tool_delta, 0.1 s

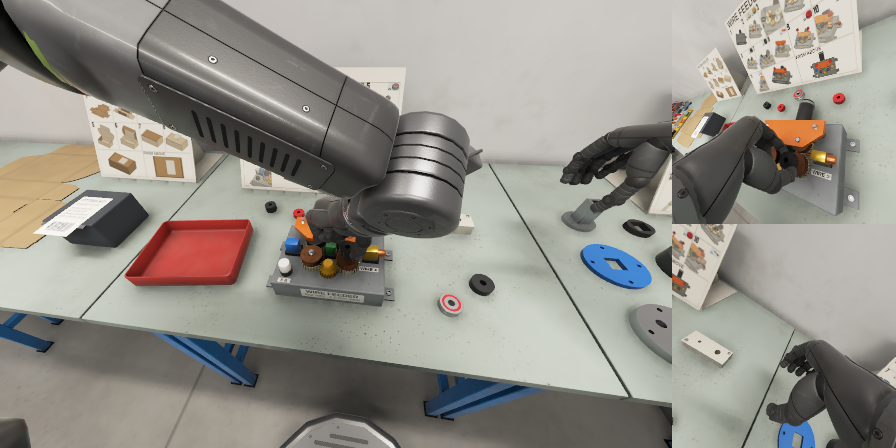R 405 243 306, -14 99 3, 10 -2 100, 58, tips 15 11 124, 21 83 126, 4 83 125, -12 84 122, -27 85 109. L 11 295 239, 0 100 0, 54 0 -84, 10, tips 16 -29 124, 15 -64 126, 7 -45 63, -10 -43 56, -22 -42 51. Base. Head 8 35. Camera 396, -2 71 70, 100 3 0

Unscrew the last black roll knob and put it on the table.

R500500500500500500499t500500500i500500500m500500500r500500500l500501500 L500501500500500443490t501485496i502517495m500500500r500500500l501500500 B500500500
